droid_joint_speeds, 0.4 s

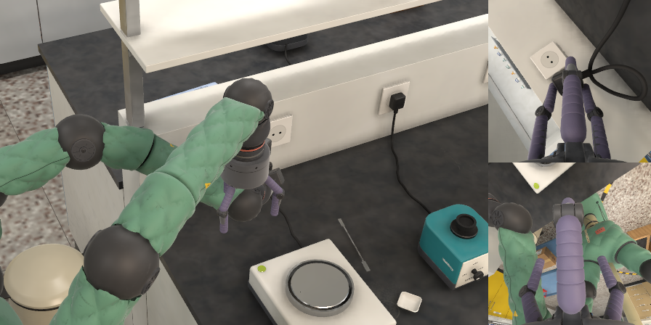R joints -34 25 6 68 -17 93 35, 495 11 337, 0 0 -100, 0 -100 0, 102. L joints -8 18 49 64 -101 62 28, 700 286 136, 58 68 -44, -28 -34 -90, 45. Torso joints 148. Camera -20 -892 1351, 37 66 -65, 89 -46 4

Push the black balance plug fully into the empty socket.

[0.00, 0.00, 0.00, 0.00, 0.00, 0.00, 0.00, 0.00, 0.05, 0.62, -0.22, -0.55, -0.16, 0.40, -0.01, 0.66, 0.000]
